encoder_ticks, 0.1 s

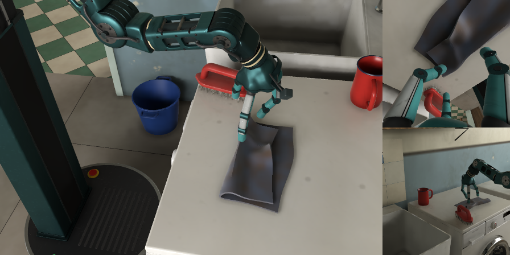R joints 11 31 74 16 -70 154, 603 -77 83, -2 -1 -100, -97 -24 2, 100, tips 0 -9 153, 71 41 153, -72 42 153. Torso joints 771. Camera 672 -850 807, -20 68 -70, 97 22 -7
2176,2400,2892,2234,1257,3799,100,0,-9,153,71,41,153,-72,42,153,771

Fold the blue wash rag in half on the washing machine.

2163,2428,2841,2273,1207,3676,117,0,-9,153,83,48,147,-83,48,147,771
